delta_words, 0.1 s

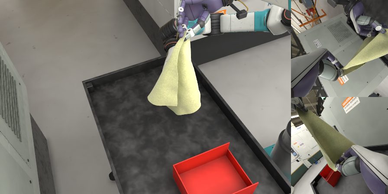R 90 642 638, 61 31 -72, -76 0 -65, 0, tips 18 50 120, 21 63 122, 4 47 123, -12 50 119, -28 52 107. L 67 443 604, -45 31 -84, 83 -21 -52, 0, tips 14 -44 122, 21 -54 121, 3 -48 123, -12 -48 119, -28 -50 106. Camera 1698, -6 74 67, 100 8 0

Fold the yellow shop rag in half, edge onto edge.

R up 3 away 7 tipaway 3 cw 1 tipleft 2t500516491i499490498m500493497r500500500l500500500 L right 6 down 5 near 4 tipaway 3 ccw 1 tipleft 1t504477489i500513496m502506497r500500500l500499500
